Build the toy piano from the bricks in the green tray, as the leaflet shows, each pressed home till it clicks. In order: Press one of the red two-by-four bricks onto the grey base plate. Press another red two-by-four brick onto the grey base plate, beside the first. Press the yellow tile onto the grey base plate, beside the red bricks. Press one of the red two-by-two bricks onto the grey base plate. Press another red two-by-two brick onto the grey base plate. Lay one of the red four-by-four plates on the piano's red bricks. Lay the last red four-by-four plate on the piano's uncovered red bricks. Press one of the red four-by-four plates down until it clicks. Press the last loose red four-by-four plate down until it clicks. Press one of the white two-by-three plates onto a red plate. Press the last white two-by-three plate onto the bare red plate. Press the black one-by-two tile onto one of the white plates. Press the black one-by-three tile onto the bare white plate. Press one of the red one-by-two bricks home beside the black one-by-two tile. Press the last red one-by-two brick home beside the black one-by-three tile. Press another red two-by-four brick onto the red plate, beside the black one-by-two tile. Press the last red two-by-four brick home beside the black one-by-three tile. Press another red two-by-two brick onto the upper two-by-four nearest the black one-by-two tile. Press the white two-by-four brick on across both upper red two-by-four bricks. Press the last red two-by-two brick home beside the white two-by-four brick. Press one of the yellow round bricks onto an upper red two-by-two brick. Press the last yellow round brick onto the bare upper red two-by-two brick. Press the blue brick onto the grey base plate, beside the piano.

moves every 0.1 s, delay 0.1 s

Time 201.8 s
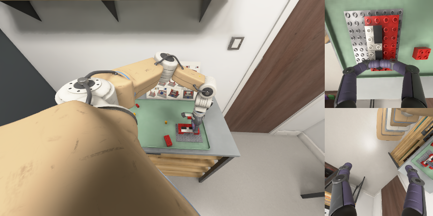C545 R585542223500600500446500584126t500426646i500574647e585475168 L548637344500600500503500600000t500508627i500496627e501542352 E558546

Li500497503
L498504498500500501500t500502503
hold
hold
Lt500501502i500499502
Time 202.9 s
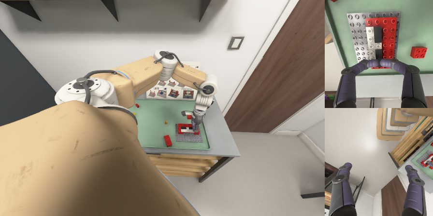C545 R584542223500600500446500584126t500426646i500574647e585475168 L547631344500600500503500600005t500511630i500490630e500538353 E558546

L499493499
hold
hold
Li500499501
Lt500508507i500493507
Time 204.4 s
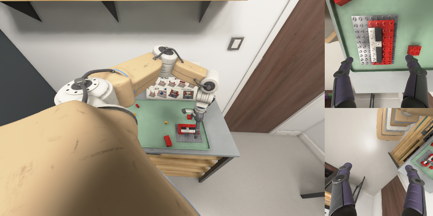C545 R584543223500600500446500584126t500426646i500574647e585475168 L545629344500600500500500600119t500568647i500433647e498537354 E558546

L459499508500490500500t500490499i500510499
L451499510500488500500t500495499i500510499
L448500511500487500500t500496500i500512500
L448500512500487500500t500496500i500512500
L448499511499488500500t500494500i500513500
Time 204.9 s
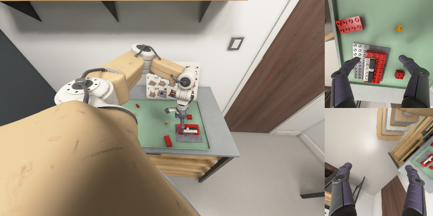C545 R584543223500600500446500584126t500426646i500574647e586476168 L520629350500600501478499598090t500555646i500449647e474538361 E558546

L447499511499487500500t500493500i500512500
L448500511500487500500t500492500i500512500
L446500511500487501500t500492500i500512500
L448500511500487501500t500492500i500505500
L448500511500487500500t500492500i500505500
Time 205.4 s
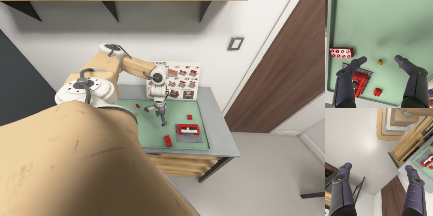C545 R585543223500600500446500584126t500426646i500574647e586476168 L488630357500600500453500588061t500543646i500465647e444537359 E558546

L448500511500487500500t500492500i500504500
L448500510500487501500t500498500e457498478
L448500511500487501500t500490498i500517496e458499474
L448500511500487500500t500495500i500501500e461500472
L447501511500487500500
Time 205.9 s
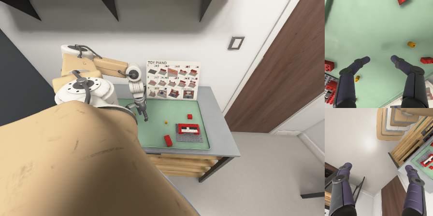C545 R585542223500600500446500584126t500426646i500574647e586475168 L460630363501600500433501574041t500532645i500475645e419535346 E558546

L447501511500487500500t500499501
L448501511501487501500
L448502511501487501500
L448503511500487500500e485500482
L448504511500487500500
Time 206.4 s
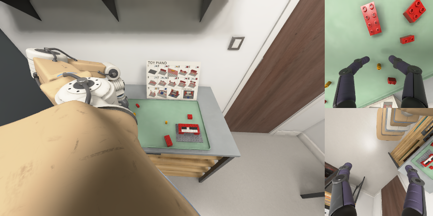C545 R585542223500600500446500584126t500426646i500574647e586475168 L432632370501600499417501555046t500532646i500469647e407534333 E558546

L457505509501487501500
L469505506501488501500
L480504503501491501500
L488504502501494501500
hold
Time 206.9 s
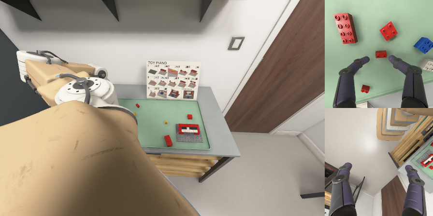C545 R585542223500600500446500584126t500426646i500574647e586475168 L419636373500600500409500541046t500532646i500469647e405534331 E558546

hold
hold
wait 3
L501499498
hold
hold
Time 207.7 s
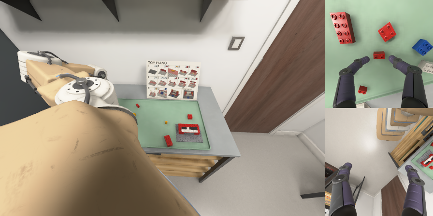C545 R585542223500600500446500584126t500426646i500574647e586475168 L419636373500600500409500541046t500532646i500469647e405534331 E558546

hold
L500503499500500499500
L500509500
L500510500
L500508499
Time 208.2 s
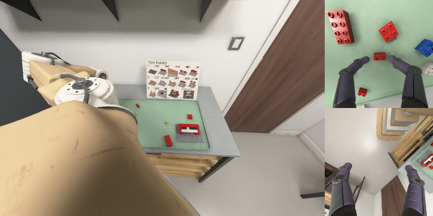C545 R585542223500600500446500584126t500426646i500574647e586475168 L419639373501600500409501541046t500532646i500469647e407535332 E558546

L499505499
L500502499
L500500498
hold
hold
hold
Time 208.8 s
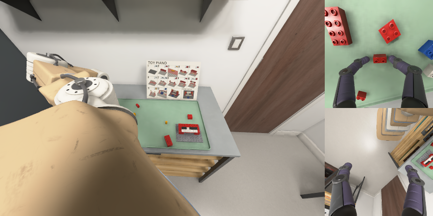C545 R585542223500600500446500584126t500426646i500574647e586475168 L419641373501600500409500541046t500532646i500469647e407536333 E558546

Lt500495500i500505500
hold
Lt500495500i500505500
Lt500495500i500505500
Lt500495500i500505500
Lt500495500i500505500
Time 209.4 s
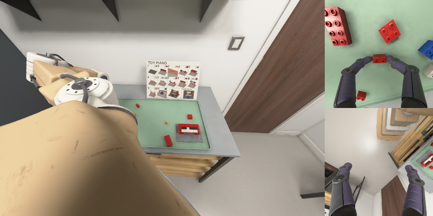C545 R585542223500600500446500584126t500426646i500574647e586475168 L419641373501600500409500541031t500524646i500476646e407536333 E558546

Lt500495500i500505500
Lt500498499i500503499
Lt500495498i500508497
hold
L500498499t500494498i500509497
L500497499i500508498
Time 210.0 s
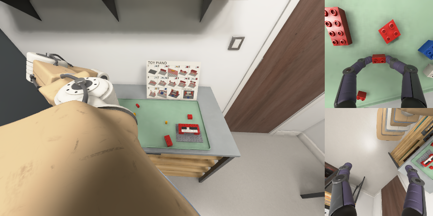C545 R585542223500600500446500584126t500426646i500574647e586475168 L419641373501600500409500541027t500522646i500478646e407536333 E558546

L500494499
L499489499
L499485498
L500481498e495497494
L500484498
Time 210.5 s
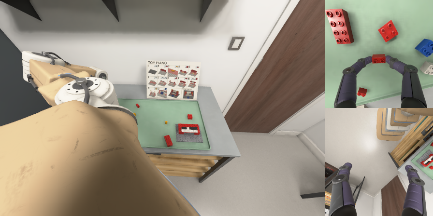C545 R585542223500600500446500584126t500426646i500574647e586475168 L419637373500600500409500541027t500522646i500478646e405534330 E558546

L500491499
hold
hold
hold
L513498495500503500500
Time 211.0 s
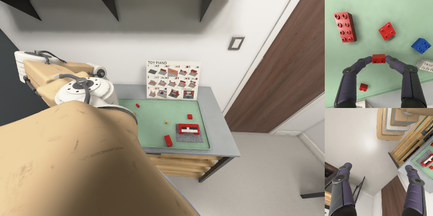C545 R585542223500600500446500584126t500426646i500574647e586475168 L419634373501600500409500541027t500522646i500478646e405534330 E558546

L529498490500508500500
L542497487500512500500
L550496485499515500500
L552495484499516500500
L552495483500516499500
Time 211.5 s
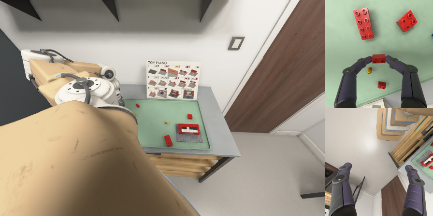C545 R585542223500600500446500584126t500426646i500574647e586475168 L442633367500600500420500560027t500522646i500478646e409534336 E558546

L554495483500516499500
L553495484499515499500
L554495483499516500500
L552496484500515500500
L553496483500516499500
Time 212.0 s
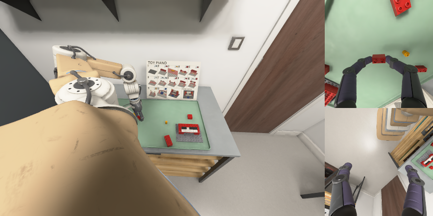C545 R585542223500600500446500584126t500426646i500574647e586475168 L468631360500600500439500579027t500522646i500478646e426535350 E558546

L553495483499516499500
L553495483499516500500e552500523
L552496484500515500500
L553495484500515500500
L552496483500515500500
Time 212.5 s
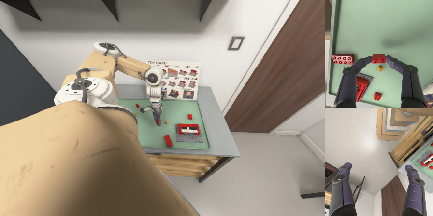C545 R585543223500600500446500584126t500426646i500574647e586475168 L500630351499600499467501594027t500522646i500478646e454536361 E558546

L554498483500516499500
L551499484500516499500
L540500487500516499500
L531501490500515499500e536499494
L518502493500511500500
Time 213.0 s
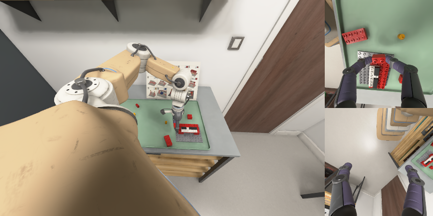C545 R584543223500600500446500584126t500426646i500574647e585475168 L523630344500600499494501600027t500522646i500478646e480537360 E558546

L509502496500507500500
L504501498500503499500
L501500499500501499500
hold
hold
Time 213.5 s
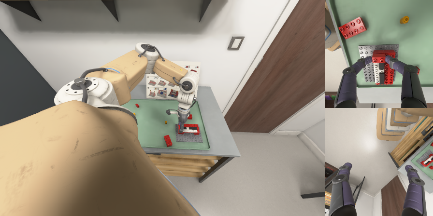C545 R584542223500600500446500584126t500426646i500574647e585475168 L527631343500600498503502600027t500522646i500478646e483537360 E558546

hold
hold
L498498499
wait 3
L500499498
L501499497500500499500
